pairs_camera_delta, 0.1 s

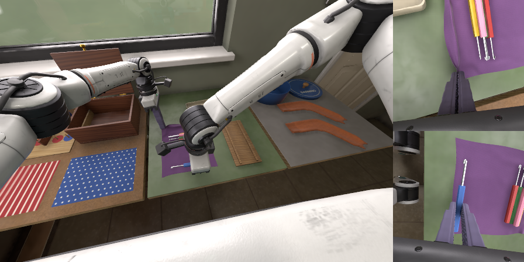R -1 117 480, -2 50 87, -15 -86 49, 12. L -161 -26 619, 14 75 65, 15 64 -76, 2. Base. Head -10 52. Camera 496, 0 -62 -79

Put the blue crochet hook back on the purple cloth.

R: position x=-6 y=-30 z=+14 rotation rx=+4.0 ry=-0.7 rz=-0.1 grip=-4 | L: position x=+0 y=+0 z=+0 rotation rx=-0.1 ry=+0.0 rz=+0.0 grip=-2 | head pan=-0.1 tilt=+0.0
